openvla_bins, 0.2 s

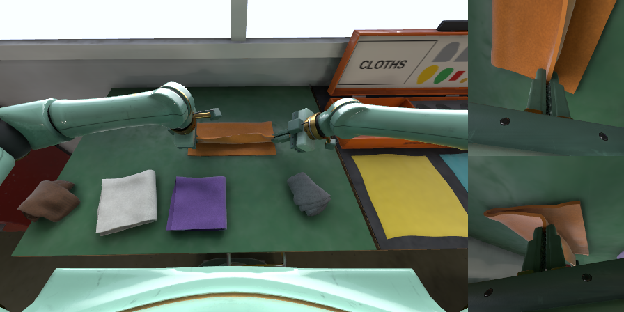R 137 -58 552, -58 13 80, -16 95 -28, 4. L -129 -56 552, 0 23 97, 1 97 -23, 3. Base. Head 0 57. Camera 1279, 0 -54 -84

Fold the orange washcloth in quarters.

127 136 129 130 135 131 13 129 136 130 132 128 128 0 128 128 128 128 128
